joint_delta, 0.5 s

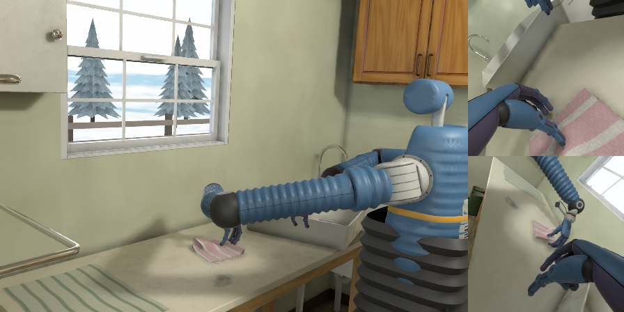R joints 82 41 -96 135 42 -62 60, 492 16 130, 6 6 -100, 70 71 8, 19, tips 17 17 144, 15 66 142, 7 36 77, -9 31 71. L joints 73 47 -85 91 106 -64 -60, 725 218 30, 1 9 -100, 11 99 9, 49, tips 15 -9 144, 23 -73 143, 6 -73 142, -11 -74 138. Torso joints 452. Camera -521 1585 703, 66 -73 -16, -73 -68 5

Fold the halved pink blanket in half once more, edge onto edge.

R499500499500498500500499t498499500i500501500m500500502r500500500 L545536499534492446519535t500518497i500482500m500481500r500481500 T501
